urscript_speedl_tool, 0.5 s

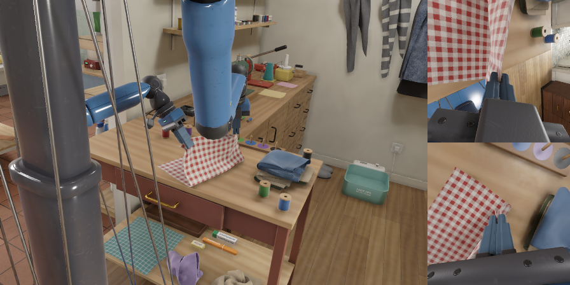R 116 463 1139, 10 98 19, 99 -11 4, 2. L -55 465 988, 58 80 -16, 51 -51 -69, 6. Base. Camera 1419, 3 42 91, 100 -7 0

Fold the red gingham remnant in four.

speedl(in_tool([0.063, -0.059, 0.052, 0.02, -0.03, -0.08]), a=5) # right
rq_move(255) # right
speedl(in_tool([-0.032, -0.097, -0.021, -0.18, -0.19, -0.11]), a=5) # left
rq_move(254) # left
set_base([0.000, 0.000, 0.000])
